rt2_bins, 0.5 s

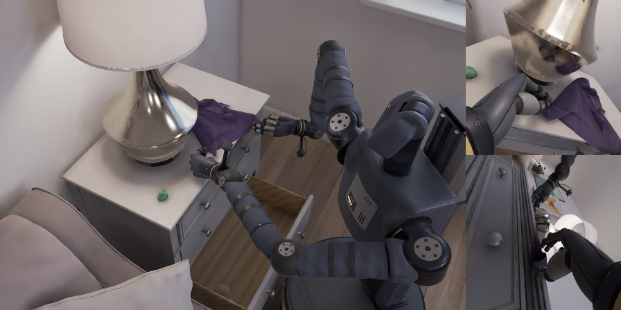R 231 -539 723, 77 -64 -1, 56 65 51, 44, tips 15 17 125, 24 76 125, 6 76 125, -10 40 66, -21 39 60. L 463 -407 781, -33 -80 -49, -92 38 0, 0, tips 17 -43 125, 25 -51 126, 6 -46 125, -10 -43 56, -22 -42 51. Camera 692 661 2007, -19 -63 -75, -96 28 1

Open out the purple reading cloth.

0 128 127 125 67 142 116 140 128 128 128 128 128 128 128 128 128 128 128 128 128 128 128 128 128 128 128 128 128 255 128 128 128 128 128 128 128 128 128 128 128 128 128 128 128
